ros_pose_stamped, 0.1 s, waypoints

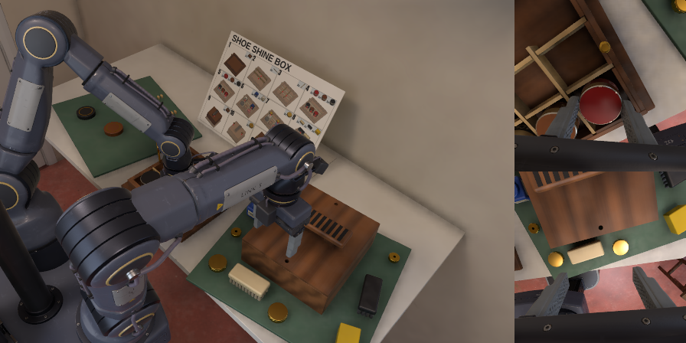R 332 -334 1124, 0 0 -100, -10 -100 0, 80. L 352 -28 950, 0 0 -100, -63 -78 0, 53. Base. Camera -108 -627 1825, 55 44 -71, 66 -75 5
right_pose: {position: {x: 0.3323, y: -0.3337, z: 1.1239}, orientation: {x: -0.999, y: 0.049, z: 0.001, w: 0.002}}
right_gripper: {position: 0.0800}
left_pose: {position: {x: 0.3523, y: -0.0279, z: 0.9498}, orientation: {x: -0.943, y: 0.333, z: -0.001, w: 0.000}}
left_gripper: {position: 0.0526}
base: {forward: 0.0000, left: 0.0000, turn_left: 0.000}

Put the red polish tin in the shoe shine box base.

right_pose: {position: {x: 0.3324, y: -0.3332, z: 1.1239}, orientation: {x: -0.999, y: 0.045, z: 0.001, w: -0.001}}
left_pose: {position: {x: 0.3527, y: -0.0277, z: 0.9486}, orientation: {x: -0.944, y: 0.329, z: -0.001, w: 0.001}}
left_gripper: {position: 0.0606}
base: {forward: 0.0000, left: -0.0001, turn_left: 0.000}
